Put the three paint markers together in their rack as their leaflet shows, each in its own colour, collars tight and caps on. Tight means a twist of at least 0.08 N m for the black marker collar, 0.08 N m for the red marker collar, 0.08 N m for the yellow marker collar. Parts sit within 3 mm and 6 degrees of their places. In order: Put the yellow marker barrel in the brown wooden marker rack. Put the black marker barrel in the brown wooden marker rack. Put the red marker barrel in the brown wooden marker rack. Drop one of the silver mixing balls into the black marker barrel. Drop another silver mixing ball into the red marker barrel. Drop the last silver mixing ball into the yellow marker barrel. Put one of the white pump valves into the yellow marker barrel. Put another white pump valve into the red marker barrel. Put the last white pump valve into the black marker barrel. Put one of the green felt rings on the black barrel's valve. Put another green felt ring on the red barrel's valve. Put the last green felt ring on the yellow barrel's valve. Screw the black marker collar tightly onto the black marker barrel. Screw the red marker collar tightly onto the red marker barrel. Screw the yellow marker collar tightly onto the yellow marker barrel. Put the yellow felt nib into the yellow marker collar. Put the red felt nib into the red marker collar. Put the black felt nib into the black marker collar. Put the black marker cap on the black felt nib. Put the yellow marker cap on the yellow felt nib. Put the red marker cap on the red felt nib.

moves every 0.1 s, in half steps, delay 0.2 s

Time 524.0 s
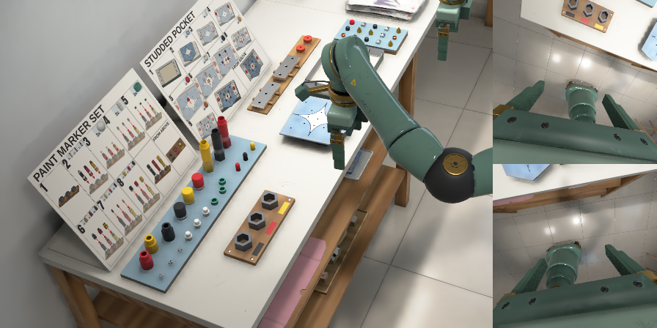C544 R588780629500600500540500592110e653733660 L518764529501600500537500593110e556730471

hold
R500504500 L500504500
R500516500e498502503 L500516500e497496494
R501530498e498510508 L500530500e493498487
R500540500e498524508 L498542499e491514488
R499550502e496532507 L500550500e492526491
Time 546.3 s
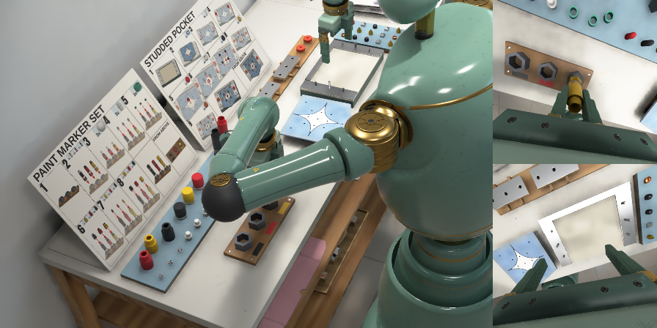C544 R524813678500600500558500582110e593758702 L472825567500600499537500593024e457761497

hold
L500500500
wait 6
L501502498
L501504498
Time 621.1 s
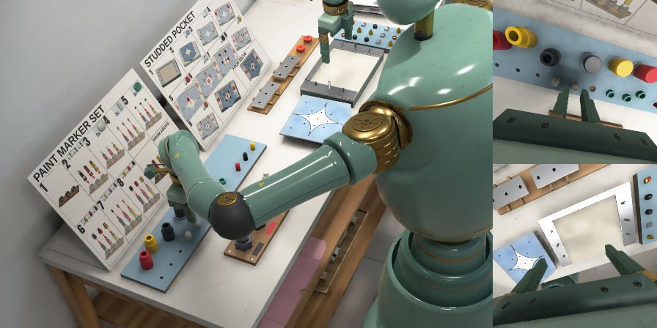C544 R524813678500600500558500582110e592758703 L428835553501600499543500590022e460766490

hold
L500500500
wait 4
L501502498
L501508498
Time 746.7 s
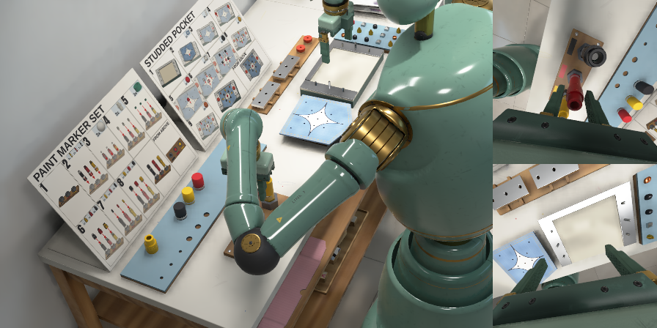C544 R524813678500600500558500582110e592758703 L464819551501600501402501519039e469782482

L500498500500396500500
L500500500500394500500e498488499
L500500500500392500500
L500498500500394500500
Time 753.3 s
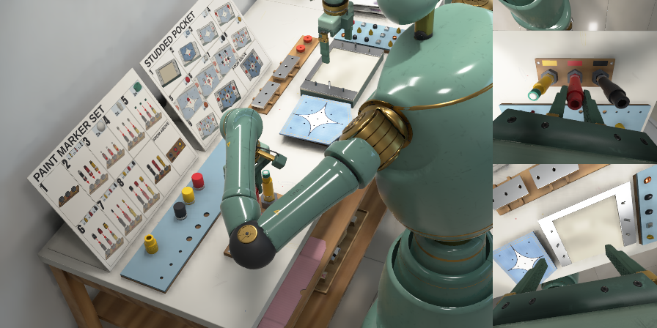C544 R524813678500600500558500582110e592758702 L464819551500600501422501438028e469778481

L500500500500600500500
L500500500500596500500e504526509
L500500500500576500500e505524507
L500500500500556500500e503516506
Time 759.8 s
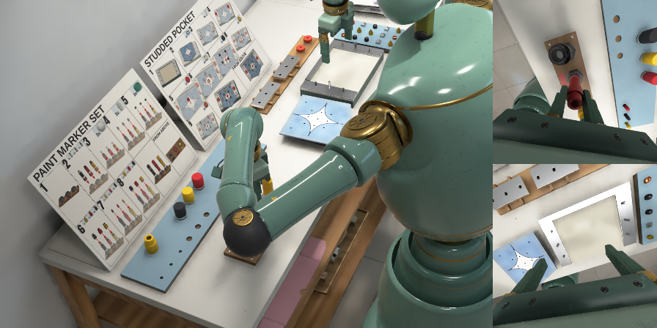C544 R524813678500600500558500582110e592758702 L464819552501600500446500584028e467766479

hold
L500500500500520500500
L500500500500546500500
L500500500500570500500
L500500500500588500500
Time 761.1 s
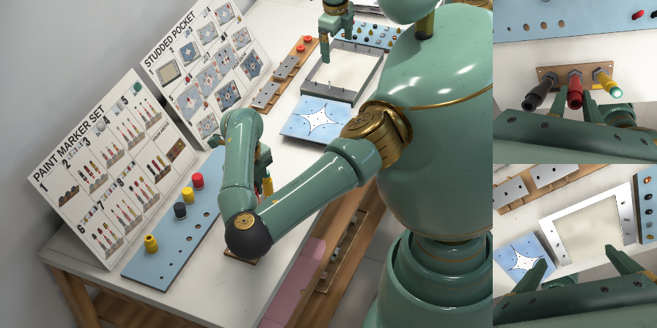C544 R524813678500600500558500582110e592758702 L464819552500600500584500555028e468769479

L501500498500600500500
L501500498499598502500
L500500500499600502500
L500500500500600500500
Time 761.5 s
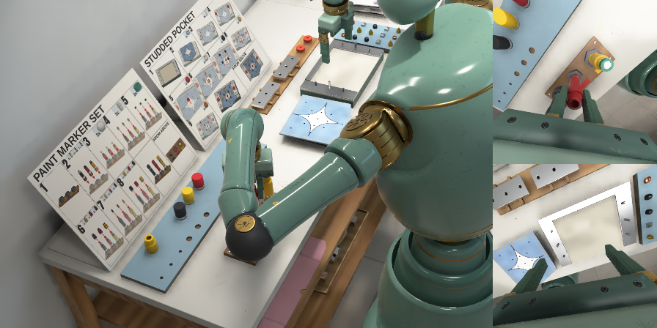C544 R524813678500600500558500582110e592758702 L464819552500600500598500482028e468770479

L500500500500600500500
L500500500500600500500e502516501
L500500500500600500500
L501500498500598500500
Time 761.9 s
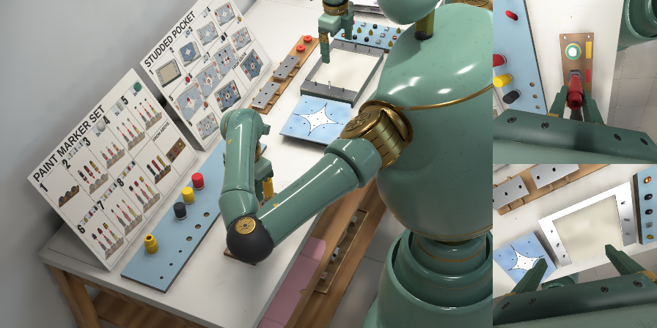C544 R524813678500600500558500582110e592758702 L464819552500600500558500419028e468772480

L501500498502598501500
L500500500502600501500
L500500500499600502500
L500498500499600502500
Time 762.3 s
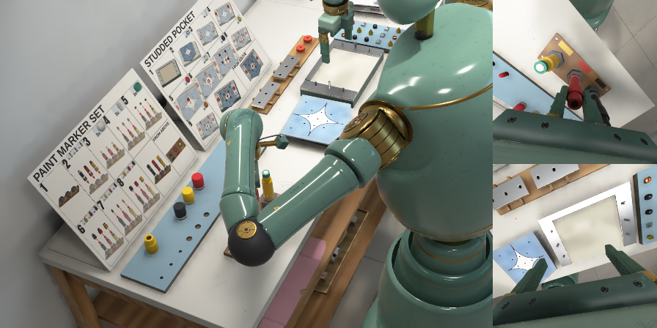C544 R524813678500600500558500582110e592758702 L464819551500600501487501401028e468775480

L500498500500598500500
L501500498500600500500
L501500498500598500505e505522503
L501500498500600500500
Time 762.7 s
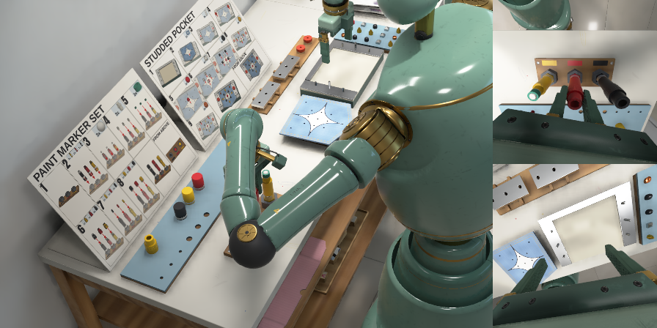C544 R524813678500600500558500582110e592758702 L464819551500600500422500438028e469777481

L501500498500600500500
L502500501500596500500
L502500501500576500500
L500500500500556500500
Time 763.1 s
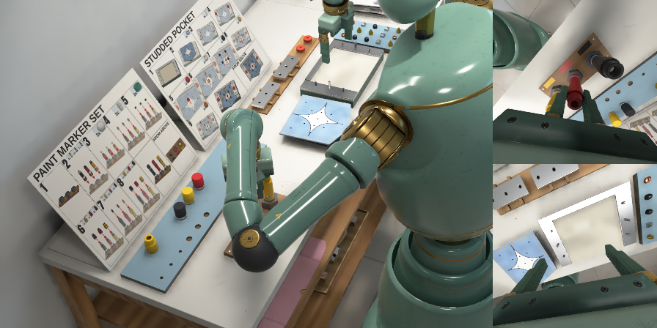C544 R524813678500600500558500582110e593758702 L464819551500600501400500509028e470782482

L501500498500530500500
hold
hold
hold
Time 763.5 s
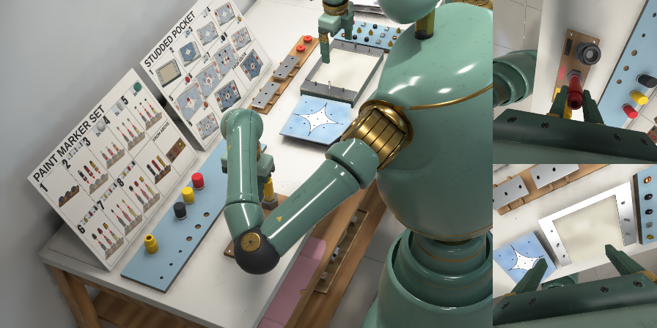C544 R524813678500600500558500582110e593758702 L464819551501600500410500543028e470784482

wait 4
L500498500500500500514
L500498500500500500511
hold
hold
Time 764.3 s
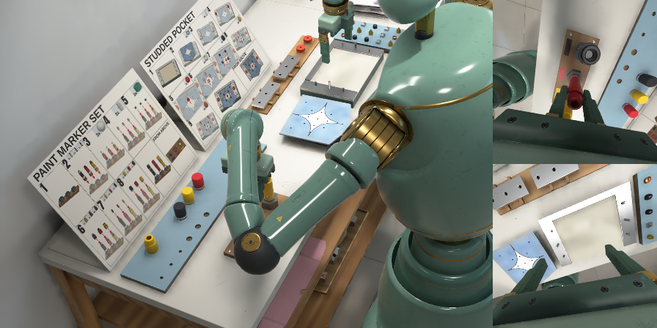C544 R524813678500600500558500582110e593758702 L464819551500600501410500543042e470784482

hold
hold
L503500499500480500500
L503500499500454500500
L500500500500430500500e497490498
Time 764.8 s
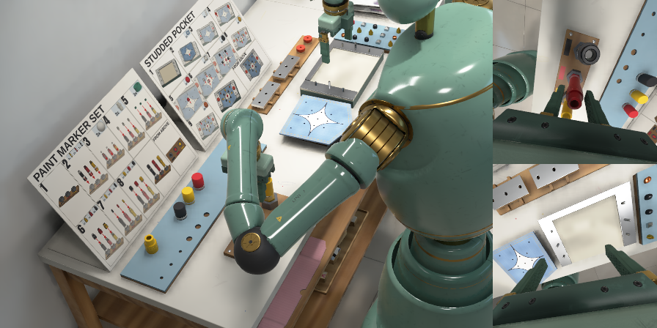C544 R524813678500600500558500582110e593758702 L464819551501600500407500537039e470783482

L500498500500412500500e498486496
L500498500500404500500e497482494
L500498500500400500500
L500500500500402500500
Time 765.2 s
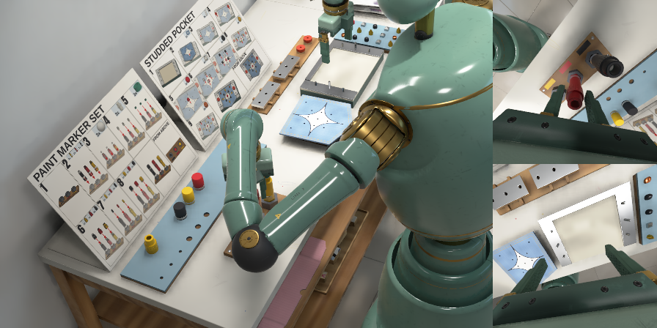C544 R524813678500600500558500582110e593758702 L464819551500600500403500475039e469780481

L500498500500402500500
L501498498500402500500
L501498498500402500500
L502500501500402500500
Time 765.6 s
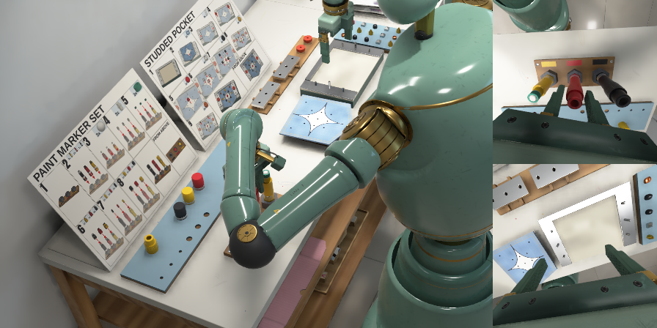C544 R524813678500600500558500582110e592758702 L464819551500600500447500415039e468776480

L500500500500402500500
L500498500500402500500
L503498499500404500500
L503500499500402500500
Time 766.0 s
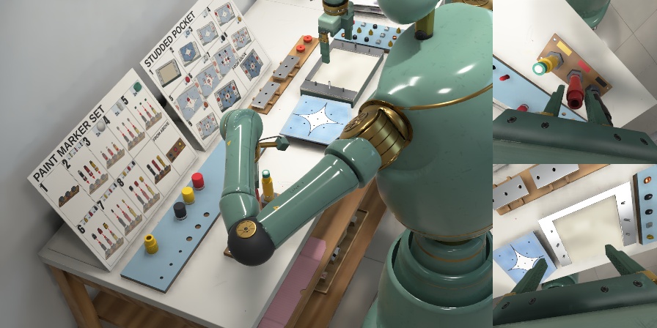C544 R524813678500600500558500582110e592758702 L464819552500600500519500402039e468773480

L500498500499400502500
L500498500500402500500
L501500498500404500500
L501500498500402500500
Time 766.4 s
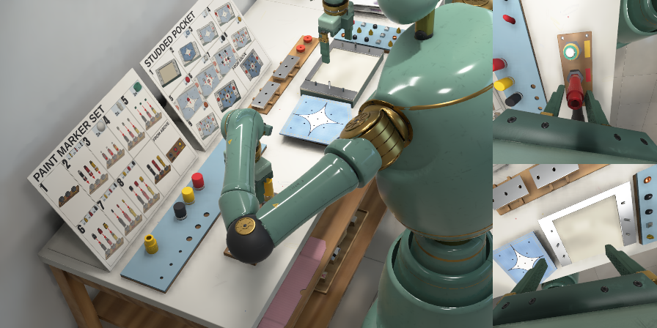C544 R524813678500600500558500582110e592758702 L464819552499600500581500442039e468771480

L500500500500402500500
L500498500500402500500
L502498501500402500500
L502498501500402500500
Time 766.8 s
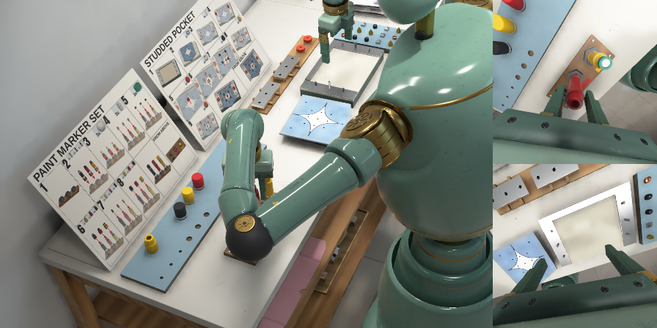C544 R524813678500600500558500582110e592758702 L464819552499600499599501513039e468770479

L501500498500404500500
L501500498500422500500
L500500500500444500500
L500498500500472500500
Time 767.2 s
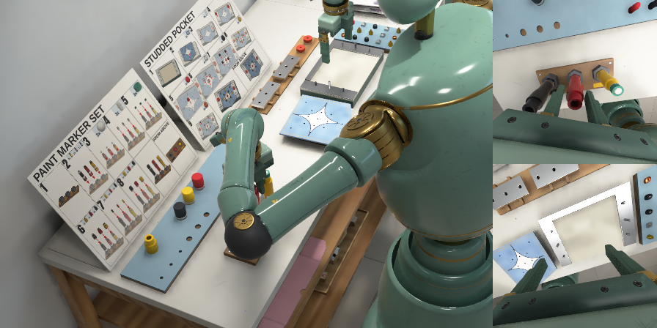C544 R524813678500600500558500582110e592758702 L464819552500600499568501573039e467768480

hold
hold
L503500499500500500495
hold
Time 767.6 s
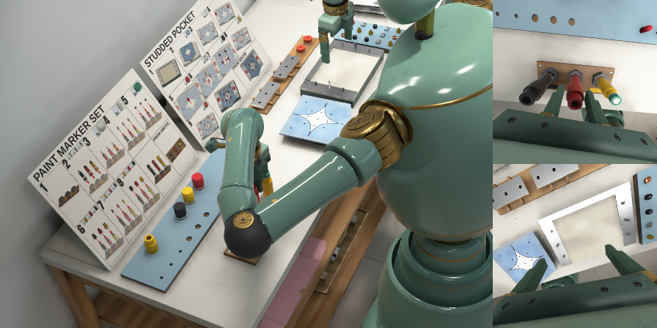C544 R524813678500600500558500582110e592758702 L464819552500600499558501581039e467768480

L500500500500500500495
hold
L500498500500500500495
hold
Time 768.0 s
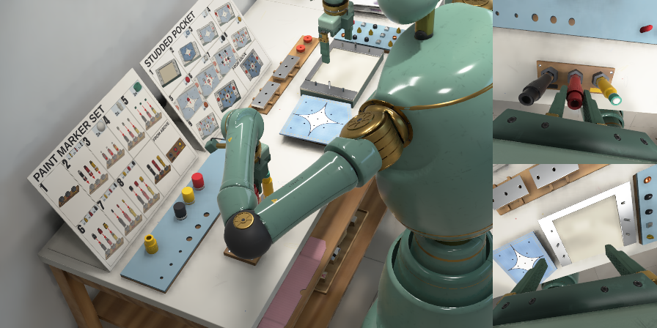C544 R524813678500600500558500582110e592758702 L464819552500600499558501582029e467768480

L501498498502500501495
hold
L500500500500500500500
L500500500
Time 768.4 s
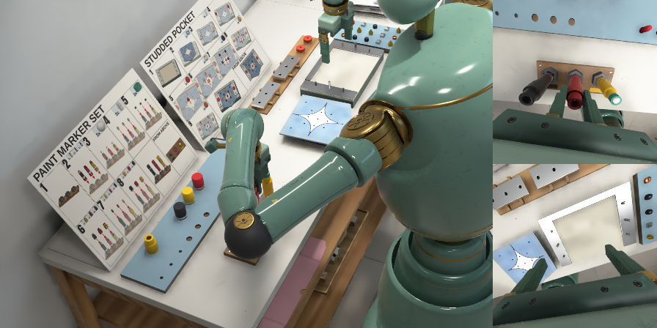C544 R524813678500600500558500582110e592758702 L464819552500600500558500582028e468768479

hold
L502498501500504500500
L502498501500522500500
L500500500500542500500
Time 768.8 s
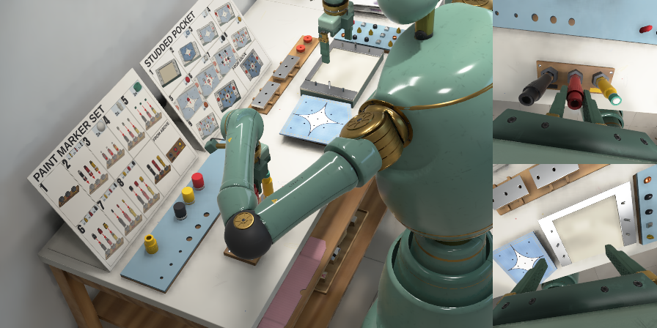C544 R524813678500600500558500582110e592758702 L464819552500600499559501581028e467768480

L501500498500566500500
L501498498500586500500
L501498498500596500500
L500500500500596500500
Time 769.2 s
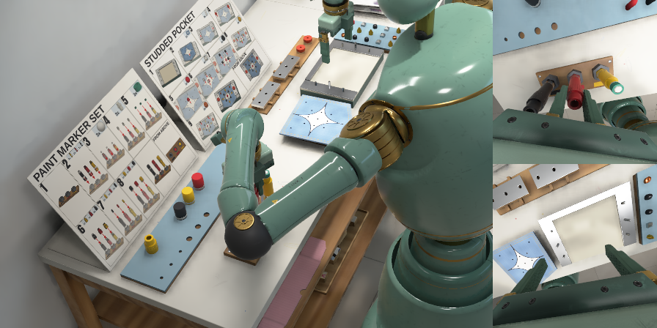C544 R524813678500600500558500582110e593758702 L464819552500600499589501545028e468769480

L500500500500596500500
L501498498500596500500
L501498498500596500500
L503498499500596500500
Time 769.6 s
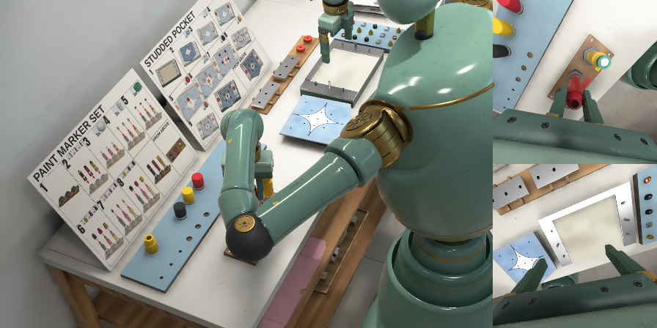C544 R524813678500600500558500582110e593758702 L464819552500600500596500473028e468770479

L502500501500596500500
L500500500500598500500
L500500500500598500500e502516501
L500500500501596503500
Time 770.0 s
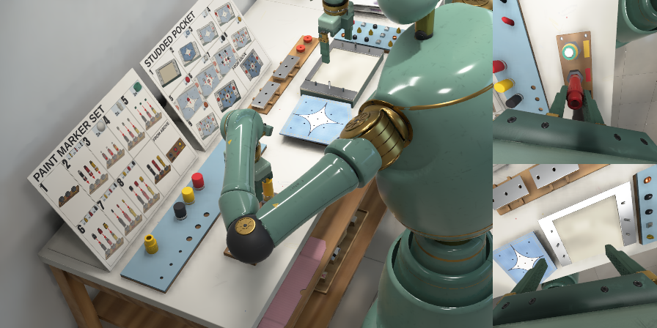C544 R524813678500600500558500582110e592758702 L464819552500600500553500415028e468772480

L501500498501596503505
L502498501500598500500
L502500501500596500500
L501500498500596500500
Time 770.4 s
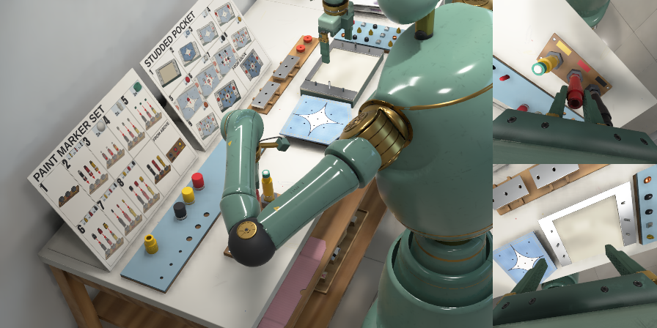C544 R524813678500600500558500582110e593758702 L464819552499600500481500402028e468775480

L501500498500596500500
L500500500500598500500
L500500500500598500500
L501500498500598500500e504522505
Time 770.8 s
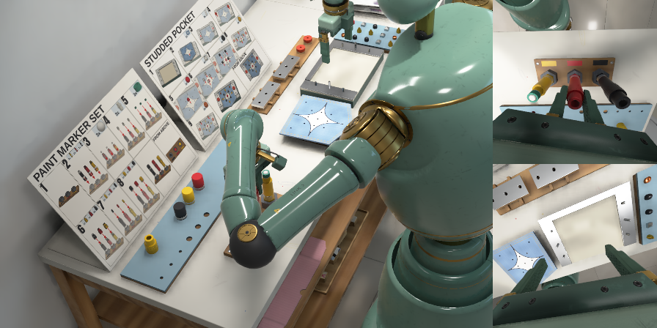C544 R524813678500600500558500582110e593758702 L464820551500600501420500439029e469777480

L501500498500598500500
L501500498500592500500
L500500500500576500500
L500500500500556500500
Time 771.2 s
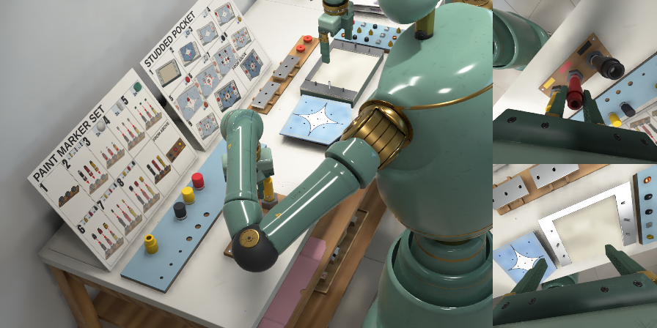C544 R524813678500600500558500582110e593758702 L464820551500600501400500508028e469781481

L500500500500530500500
hold
hold
hold
